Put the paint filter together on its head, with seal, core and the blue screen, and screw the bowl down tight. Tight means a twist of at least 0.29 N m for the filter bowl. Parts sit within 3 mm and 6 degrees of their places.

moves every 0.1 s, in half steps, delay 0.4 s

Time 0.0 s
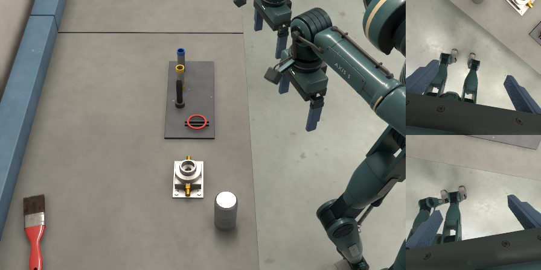C549 R536741533499600500460500592110e575695597 L545725457500600500461500592110e593681400

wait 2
R498502502498502500500
R495504503498504500500
R493506507496506499500e505506505
R490508511494510499500e509510507
R488510512492512497500e507516507
R484514512492514497500e505518507
R482516513490516496500e507524509
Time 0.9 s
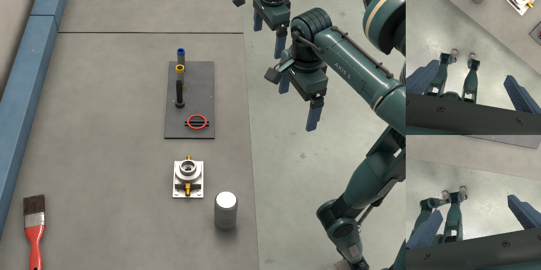C549 R535741533499600498462501593110e575696597 L545725457500600500461500592110e593681400

R482520513488516496500e507530509
R480526513488516496500e505534509
R478530511489518494500e501534506
R476534508487518494500e503536507
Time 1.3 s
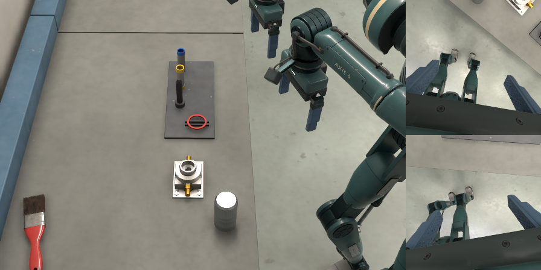C549 R532744536501600492472508596110e577699599 L545725457500600500461500592110e593681400

R475540504485518494500e497544504
R476544498487516492500e494548499
R477548494487516490500e488546498
R476550488487514490500e483544493
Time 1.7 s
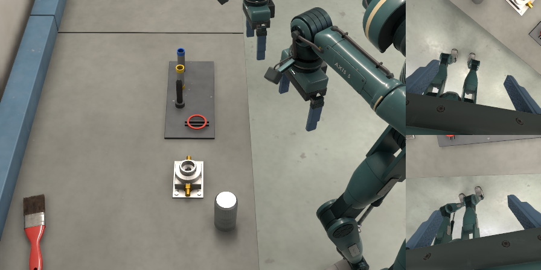C549 R528750539504598483485518597110e578706601 L546725457500600500461500592110e593681400

R475550480489512492500e478540486
R474552474491510493500e473538481
R477554468495508491500e471534479
R475552464497506491500e466530474
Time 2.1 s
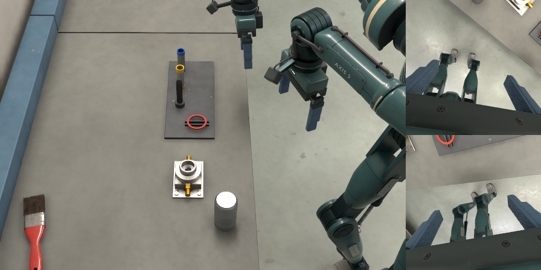C549 R522760538508596472499529596110e577717600 L545725457500600500461500592110e593681400

R476550460499502494500e462526470
R476548458501500494500e461518467
R476544458503500496500e459510465
R476538460506500499500e461504465
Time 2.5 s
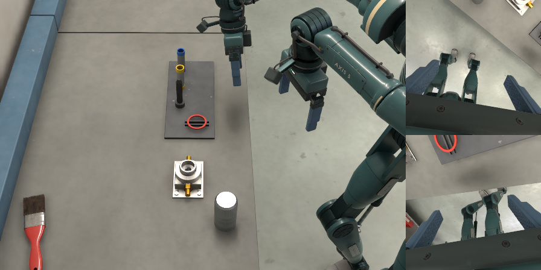C549 R517771532512593466507534594110e571725597 L545725457500600500461500592110e593681400

R476534462508498499500e461500463
R473530467510498502500e460492461
R472524473514498504500e462486461
R471518477515498506500e464480462
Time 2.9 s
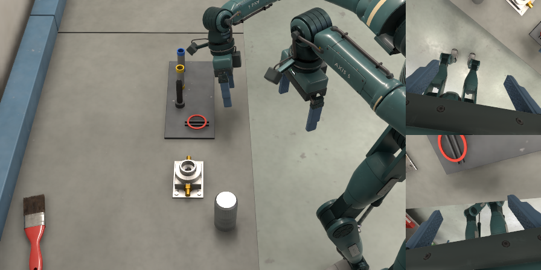C549 R511781523516593467509532594110e562730589 L545725457500600500461500592110e593681400

R468514483515496506500e467480462
R467510489515498508500e473478467
R468504495515498508500e478476472
R468500499515498510500e476474470
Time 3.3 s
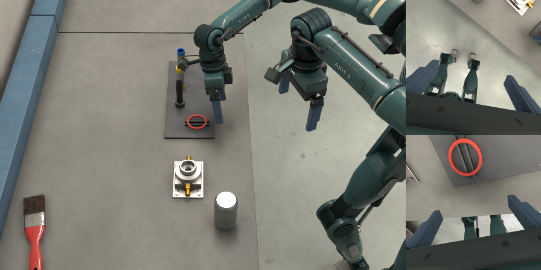C549 R506787516515596475507524597110e554728581 L545725457500600500461500592110e593681400

R469496501515498510500e480474473
R471494504513500508500e485476477
R475494506511500508500e489480482
R479494507509500507500e490480486
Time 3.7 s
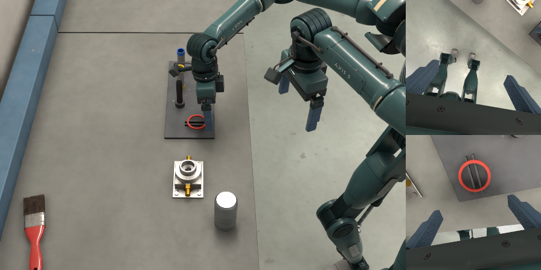C549 R498789514510599487504513599110e547723573 L545725457500600500461500592110e593681400

R481492505507500507500e496484489
R487494504505500505500e493492491
R493496503504500503500e497494495
Re498498500
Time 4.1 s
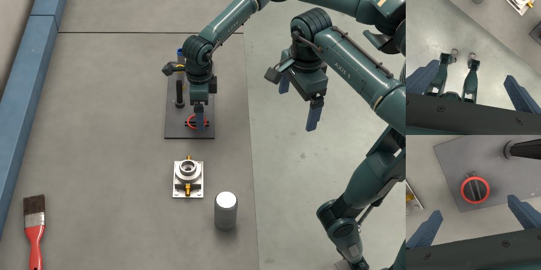C549 R492788515503600496503504600110e544718568 L545725457500600500461500592110e593681400

hold
R500500500
hold
R500502500500500500460
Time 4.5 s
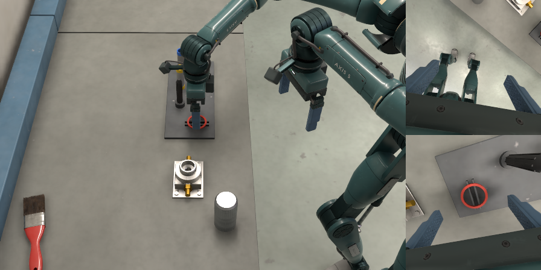C549 R490787515500600500503500600110e543716566 L545725457500600500461500592110e593681400

R498518502
R498538502
R498546502
R500546502
R500532500
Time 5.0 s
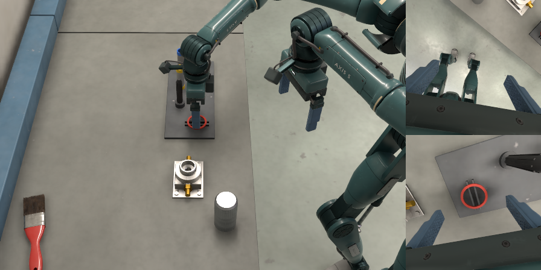C549 R490787515500600500503500600100e543716566 L546725457500600500461500592110e593681400

R500518500
R500508500
hold
hold
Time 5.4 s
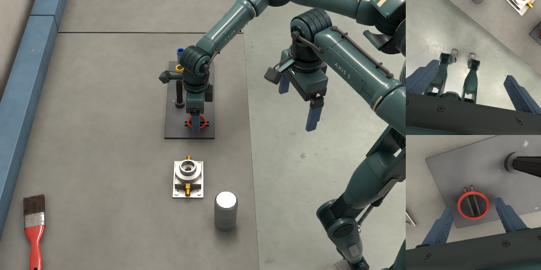C549 R489797516500600500503500600070e542719565 L545725457500600500461500592110e593681400

R500498500500500500481
hold
hold
hold
hold
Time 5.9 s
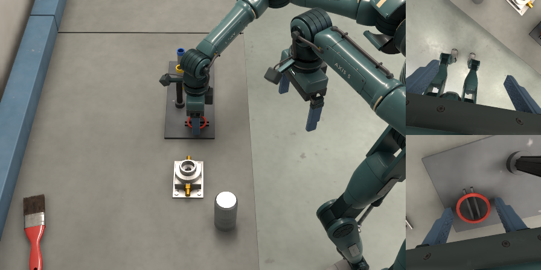C549 R489798516500600500503500600070e542721564 L545725457500600500461500592110e593681400

hold
R499476494500500500496 L509500491
R497454481 L519500483
R496444451 L527498472
R492446422502500498500 L534500463
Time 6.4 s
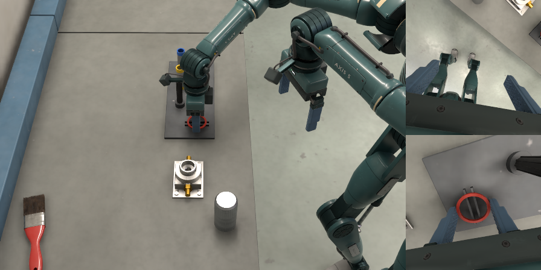C549 R489798516500600500503500600054e542721564 L545725457500600500461500592110e593681400

R491454405 L539500456
R490464399e477482417 L544500454
R490472397 L546500455
R490474397 L543500456
